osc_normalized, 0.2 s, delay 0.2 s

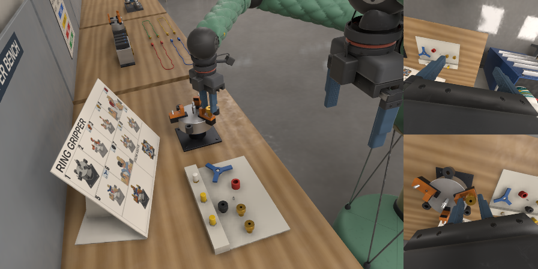R 793 -167 154, 0 0 -100, -45 89 0, 32. L 655 301 376, 0 0 -100, 0 100 0, 110. Camera 964 657 686, -13 -78 -61, -97 24 -10

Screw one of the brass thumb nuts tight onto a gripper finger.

[0.002, 0.000, 0.001, 0.000, 0.000, 0.005, 1.00, 0.000, 0.000, 0.000, 0.000, 0.000, 0.000, -1.00]
